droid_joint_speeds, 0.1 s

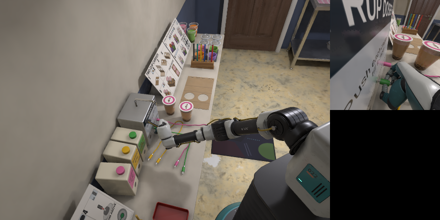R joints 11 40 51 -7 -67 138, 333 -732 36, 35 -35 -87, -70 -71 0, 2, tips 17 34 105, 18 58 107, 6 45 63, -10 43 55, -22 42 51. Torso joints 423. Base. Camera 512 68 1099, -20 -65 -74, -91 40 -10

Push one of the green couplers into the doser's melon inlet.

[0.16, -0.03, -0.21, -0.06, 0.10, -0.05, 1.00, 0.000, 0.000, 0.000, 0.000, 0.000, 0.000, 0.000, 0.000, 0.000, 0.000, 0.000, 0.000, 0.000, 0.000, 0.000, 0.000, 0.000, 0.000, 0.00]
